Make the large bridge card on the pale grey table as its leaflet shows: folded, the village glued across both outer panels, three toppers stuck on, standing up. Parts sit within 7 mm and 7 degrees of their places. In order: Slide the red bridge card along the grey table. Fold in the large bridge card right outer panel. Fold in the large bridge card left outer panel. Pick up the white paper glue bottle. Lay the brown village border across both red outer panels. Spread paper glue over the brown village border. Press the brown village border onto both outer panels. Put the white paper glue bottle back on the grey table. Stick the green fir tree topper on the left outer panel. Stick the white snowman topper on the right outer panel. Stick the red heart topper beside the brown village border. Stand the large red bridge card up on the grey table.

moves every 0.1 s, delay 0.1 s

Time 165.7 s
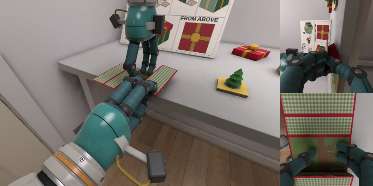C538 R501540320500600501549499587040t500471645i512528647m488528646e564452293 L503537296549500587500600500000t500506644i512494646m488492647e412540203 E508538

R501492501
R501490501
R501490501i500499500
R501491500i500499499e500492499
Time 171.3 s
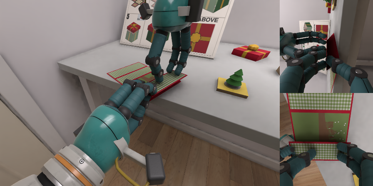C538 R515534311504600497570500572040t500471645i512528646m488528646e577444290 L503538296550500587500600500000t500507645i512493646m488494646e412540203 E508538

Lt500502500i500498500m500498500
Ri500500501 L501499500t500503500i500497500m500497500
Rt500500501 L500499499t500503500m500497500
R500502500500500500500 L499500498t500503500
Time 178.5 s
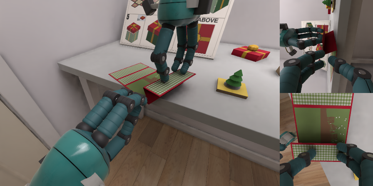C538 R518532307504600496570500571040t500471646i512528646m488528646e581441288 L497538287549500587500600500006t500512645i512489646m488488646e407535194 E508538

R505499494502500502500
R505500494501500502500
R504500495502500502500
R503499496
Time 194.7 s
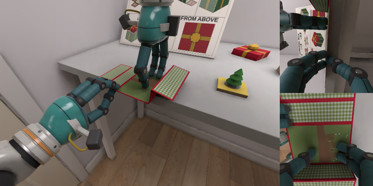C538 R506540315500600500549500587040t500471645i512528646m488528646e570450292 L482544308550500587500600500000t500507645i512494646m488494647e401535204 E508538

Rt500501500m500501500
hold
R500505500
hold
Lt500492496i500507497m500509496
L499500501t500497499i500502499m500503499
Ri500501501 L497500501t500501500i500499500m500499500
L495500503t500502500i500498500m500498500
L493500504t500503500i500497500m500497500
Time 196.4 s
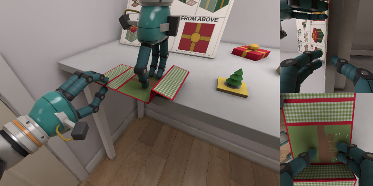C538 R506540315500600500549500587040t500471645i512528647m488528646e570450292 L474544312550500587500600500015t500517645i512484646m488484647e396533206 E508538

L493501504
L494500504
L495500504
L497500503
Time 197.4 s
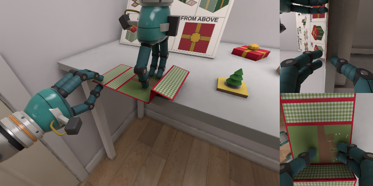C538 R506540315500600500549500587040t500471645i512528647m488528646e570450292 L471544314550500587500600500010t500514645i512486646m488488647e394532207 E508538

Lt500496500i500505500m500505500
Lt500496500m500504500
Lt500496500i500505500m500504500
Lt500496500i500505500m500505500
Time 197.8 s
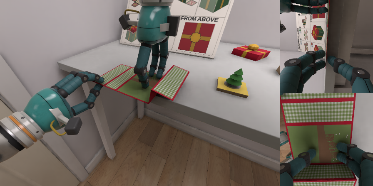C538 R506540315500600500549500587040t500471645i512528647m488528647e570450292 L471544314550500587500600500001t500510645i512491646m488492647e394532207 E508538

Lt500496500i500505500m500499500
Lt500498499i500502499m500502499
Lt500493496i500505497m500507497
Lt500488493i500509495m500512495
Lt500487493i500510495m500512495
L499501500i500510495
hold
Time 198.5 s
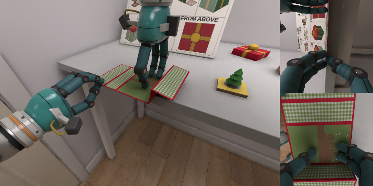C538 R506540315500600500549500587040t500471645i512528647m488528647e570450292 L471544314550500587500600500000t500507644i512494646m488494646e394532207 E508538

hold
L499500500
L499499500
L499498500
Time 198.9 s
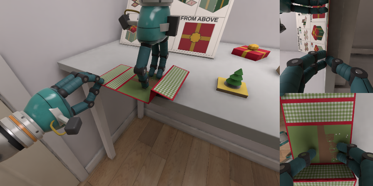C538 R506540315500600500549500587040t500471645i512528647m488528647e570450292 L471544314550500587500600500000t500507644i512494646m488494646e394532207 E508538

R501505500 L500497500
L500496500
Ri500504501 L500495500
L500494499
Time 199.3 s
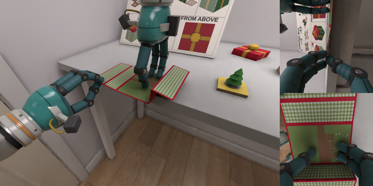C538 R506540315500600500549500587040t500471645i512528647m488528647e570450292 L471543314550500587500600500000t500507644i512494646m488494646e394532207 E508538

L501493499
L502494499
L502494499
L503493498
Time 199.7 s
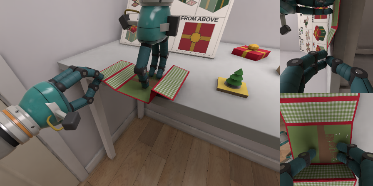C538 R506540315500600500549500587040t500471645i512528647m488528647e570450292 L472540313549500587500600500000t500507644i512494646m488494646e392531208 E508538

L503494498
Rm500502501 L504495498
L504495497
L504495497
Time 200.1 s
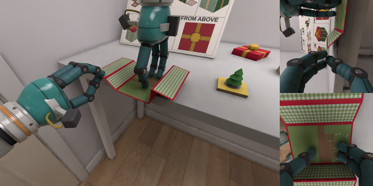C538 R506540315500600500549500587040t500471645i512528647m488528647e570450292 L473537312549500587500600500000t500507644i512494646m488494646e391530210 E508538

L505496498
L505497497
L505497497
L506498497
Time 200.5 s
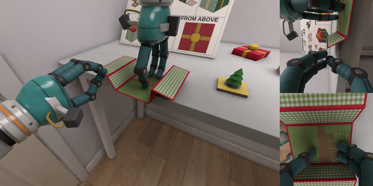C538 R506540315500600500549500587040t500471645i512528647m488528647e570450292 L475536311549500587500600500000t500507644i512494646m488494646e390530212 E508538

Rt500499500 L506498497
L506498497
L506499497
L506500496
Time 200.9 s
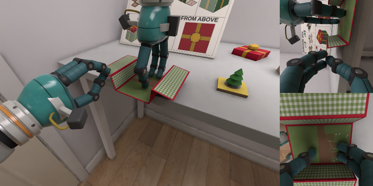C538 R506540315500600500549500587040t500471645i512528647m488528647e570450292 L478535310549500587500600500000t500507644i512494646m488494646e391531212 E508538

L506500496
L506501497
L506501497
L505502496
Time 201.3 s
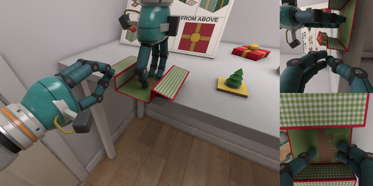C538 R506540315500600501549500587040t500471645i512528647m488528647e570450292 L481535308550500587500600500000t500507644i512494646m488494646e393532211 E508538

L505503497
L505503497
L504503497
L504503498
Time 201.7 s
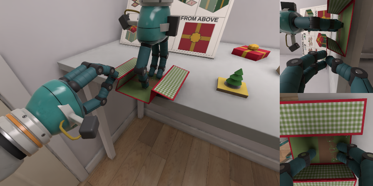C538 R506540315500600501549500587040t500471645i512528647m488528647e570450292 L483536307549500587500600500000t500507644i512493646m488494646e395533210 E508538

L503503498
L503503498
Ri500505501 L502503498
L501502499
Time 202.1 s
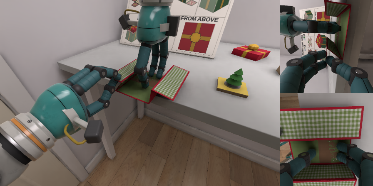C538 R506540315500600501549500587040t500471645i512528647m488528647e570450292 L484537306550500587500600500000t500507644i512493646m488494646e396534209 E508538

hold
L500501500
hold
L500501500
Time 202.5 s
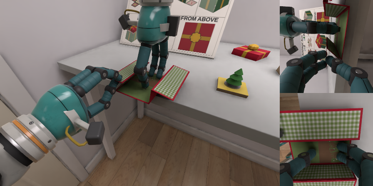C538 R506540315500600501549500587040t500471645i512528647m488528647e570450292 L484537306550500587500600500000t500507644i512493646m488494646e397534209 E508538

hold
Ri500504501
R501503500e498498500
R501500500 Le499499501
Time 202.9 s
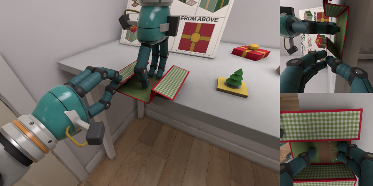C538 R506540315500600501549500587041t500471645i512528647m488528647e570449292 L485537306550500587500600500000t500507644i512493646m488494646e397534209 E508538

R500495500
R500491500
R500488500i500499500m500499500
R500487500i500497499m500499499
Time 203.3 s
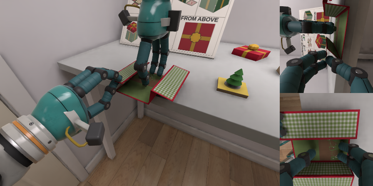C538 R506537315500600500549500587043t500471645i512532648m488530647e570447292 L484537306550500587500600500000t500507644i512493646m488494646e396534209 E508538

R499487501
R497488502i500497499m500499499
R493490504 Lt500488494i500510496m500511494
R489492506
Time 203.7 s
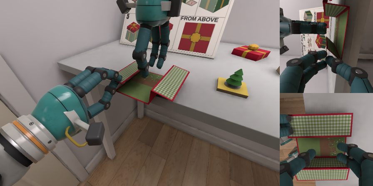C538 R505532316500600500549500587041t500471645i512529646m488528646e570445291 L484537306550500587500600500000t500507644i512493646m488494646e396534209 E508538

R488495506
R489498506500501500500
R489500507
R488501507500501500500
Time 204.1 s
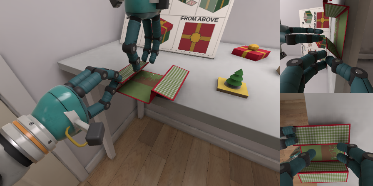C538 R500530319500600500550500587041t500471645i512528646m488528646e565446292 L484537306550500587500600500000t500507644i512493646m488495646e396534209 E508538

R489502506500501500500
R490502505500501500500
R493502504
R495502503500501500500
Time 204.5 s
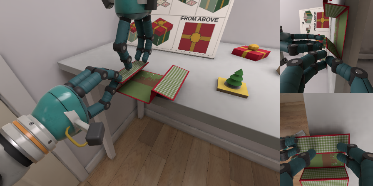C538 R496531321500600500551500586041t500470645i512528646m488528646e560448293 L484537306550500587500600500000t500507644i512493646m488495646e396534209 E508538

R498502502
hold
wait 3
R500501501
R500502501500499500500
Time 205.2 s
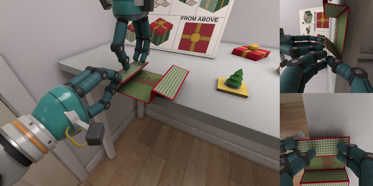C538 R495531321500600500552500586041t500470645i512528646m488528646e560448293 L484537306550500587500600500000t500507644i512493646m488495646e396534209 E508538

R499503501
R499503501500499500500
R500503500500499500500
R500502500
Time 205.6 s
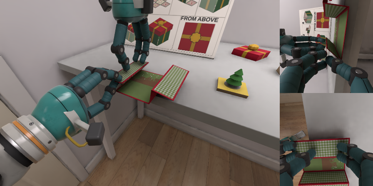C538 R495532322500600500550500586041t500470645i512528646m488528646e559449293 L484537306550500587500600500000t500507644i512493646m488495646e396534209 E508538

R500502501500499500500
R500501501
hold
hold
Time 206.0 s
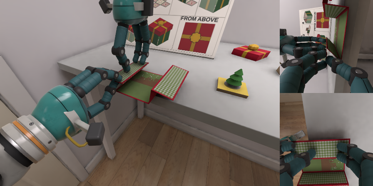C538 R495533322500600500550500587041t500470645i512528646m488528646e559450293 L484537306550500587500600500000t500507644i512493646m488495646e396534209 E508538

L500499500t500494497i500505498m500505498
Lt500501500i500501500m500501500
Lt500502500i500498500m500499500
L499500500t500502500i500497500m500497500
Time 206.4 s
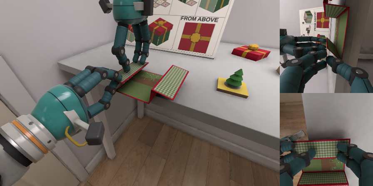C538 R495533322500600500550500587041t500470645i512528646m488528646e559449293 L484537306550500587500600500000t500509645i512493646m488494646e396534209 E508538

L498500499t500502500i500497500
L498500497
L497500495i500498500m500498500
L496500493t500502500m500497500
